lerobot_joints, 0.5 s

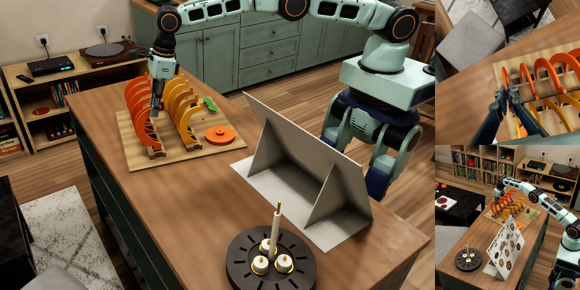R joints 23 73 3 28 -1 66 -9, 748 -285 186, 24 -6 -97, -23 -97 1, 5. Torso joints 458. Base. Camera 1102 606 716, -45 -68 -58, -83 55 0
{"j1.pos": 23.1, "j2.pos": 72.8, "j3.pos": 3.2, "j4.pos": 27.7, "j5.pos": -1.2, "j6.pos": 65.6, "j7.pos": -9.0, "grip.pos": 3, "t1.pos": 458.4, "forward.pos": 0.0, "left.pos": 0.0, "turn_left.pos": 0.0}

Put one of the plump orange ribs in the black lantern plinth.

{"j1.pos": 23.4, "j2.pos": 59.2, "j3.pos": 9.8, "j4.pos": 50.2, "j5.pos": -0.7, "j6.pos": 57.4, "j7.pos": -26.3, "grip.pos": 0, "t1.pos": 458.3, "forward.pos": 0.0, "left.pos": 0.2, "turn_left.pos": 0.0}
